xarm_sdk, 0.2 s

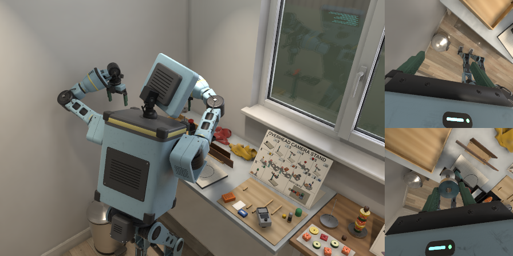R 508 53 367, 1 -2 -100, 39 -92 2, 47. L 333 421 405, 0 1 -100, 1 -100 -1, 110. Base. Camera -996 -820 1370, 73 40 -55, 48 -88 0
right.set_servo_cartesian([507.7, 52.5, 367.4, 178.9, -0.3, 22.7])
right.set_gripper_position(365)
left.set_servo_cartesian([333.0, 421.0, 404.8, -179.4, -0.1, 0.4])
left.set_gripper_position(850)
base.move(0.0, 0.0, 0.0)

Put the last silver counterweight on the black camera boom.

right.set_servo_cartesian([508.5, 52.0, 347.3, 179.1, -0.5, 22.7])
right.set_gripper_position(288)
left.set_servo_cartesian([332.7, 420.3, 405.1, -179.4, -0.1, 0.4])
